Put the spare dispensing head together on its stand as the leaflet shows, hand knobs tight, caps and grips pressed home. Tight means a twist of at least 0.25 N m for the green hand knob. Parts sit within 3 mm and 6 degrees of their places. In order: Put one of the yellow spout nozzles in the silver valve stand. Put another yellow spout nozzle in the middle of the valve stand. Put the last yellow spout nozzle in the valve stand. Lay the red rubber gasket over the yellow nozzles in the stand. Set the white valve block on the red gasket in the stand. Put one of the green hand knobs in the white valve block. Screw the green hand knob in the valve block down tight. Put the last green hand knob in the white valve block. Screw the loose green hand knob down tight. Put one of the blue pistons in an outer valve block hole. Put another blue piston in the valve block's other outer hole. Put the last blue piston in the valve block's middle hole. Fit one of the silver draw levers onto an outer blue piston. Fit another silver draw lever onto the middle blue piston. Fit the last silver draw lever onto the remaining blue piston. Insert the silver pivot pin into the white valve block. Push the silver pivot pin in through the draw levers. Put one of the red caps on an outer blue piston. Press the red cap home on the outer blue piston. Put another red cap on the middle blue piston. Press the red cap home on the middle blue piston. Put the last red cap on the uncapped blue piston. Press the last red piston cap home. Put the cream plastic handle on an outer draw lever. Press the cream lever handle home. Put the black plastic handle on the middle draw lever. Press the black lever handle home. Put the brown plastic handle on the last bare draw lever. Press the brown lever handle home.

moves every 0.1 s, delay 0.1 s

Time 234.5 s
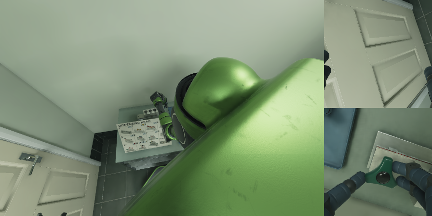C554 R501720407500600500421500438036t500475645i512526646m488532646e514648316 L358698210434571527565571473126t500575645i512426647m488426647e469653197 E448555

hold
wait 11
R499499498500504500500
R499499498500508500500
R499499498500515500500
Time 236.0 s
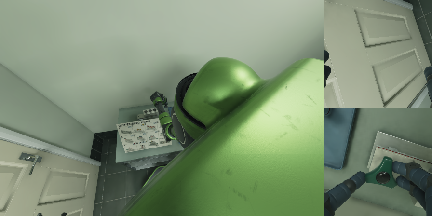C554 R501720407500600500420500440036t500475645i512526646m488532646e514648316 L358698210434571527565571473126t500575645i512426647m488426647e469653197 E448555

R499499499500521500500
R499499499500525500500
R499498499501526500500
R499498499501522500500 L500500499
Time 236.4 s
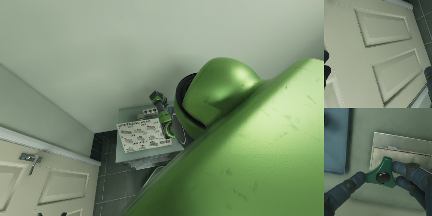C554 R501720407500600500410500457036t500475645i512526646m488532646e512646320 L358698210434571527565571473126t500575645i512426647m488426647e468653197 E448555

R499498499501516500500
R499498499500510500500i500483495m500477494
hold
hold
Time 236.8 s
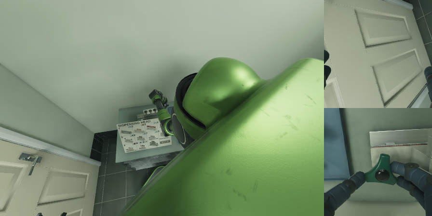C554 R501720407500600500404500472036t500475645i512524646m488532647e511645322 L358698210434571527565571473126t500575645i512426647m488426647e469653197 E448555

hold
R499498497500502500500
hold
Rt500513496i500491498m500489498
Rt500501500i500500501m500500501
Rt500499500i500502500m500502500
